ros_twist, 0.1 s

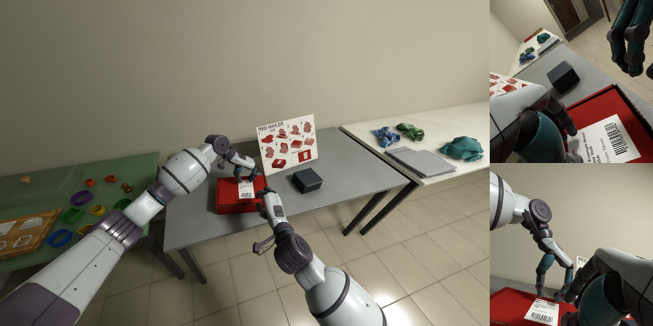R 556 -62 938, 65 30 -70, 75 -10 65, 16, tips 21 40 153, 30 75 155, 6 76 155. L 717 -5 899, 0 -1 -100, -22 98 -1, 30, tips 21 -33 154, 30 -83 155, 6 -83 155. Base. Head 0 42. Camera 155 -1 1518, 74 0 -67, 0 -100 0

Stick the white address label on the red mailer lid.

right_twist: {linear: {x: -0.046, y: -0.056, z: 0.012}, angular: {x: 0.00, y: 0.00, z: 0.00}}
right_gripper: {position: 0.016}
right_thumb: {thumb_x: 0.000, thumb_y: 0.000, thumb_z: 0.000}
right_index: {index_x: 0.000, index_y: 0.000, index_z: 0.000}
right_middle: {middle_x: 0.000, middle_y: 0.000, middle_z: 0.000}
left_twist: {linear: {x: -0.046, y: -0.008, z: 0.000}, angular: {x: 0.04, y: -0.01, z: 0.05}}
left_gripper: {position: 0.030}
left_thumb: {thumb_x: 0.000, thumb_y: 0.000, thumb_z: 0.000}
left_index: {index_x: 0.000, index_y: 0.000, index_z: 0.000}
left_middle: {middle_x: 0.000, middle_y: 0.000, middle_z: 0.000}
cmd_vel: {linear: {x: 0.000, y: 0.000}, angular: {z: 0.00}}
head: {pan: 0.00, tilt: 0.00}
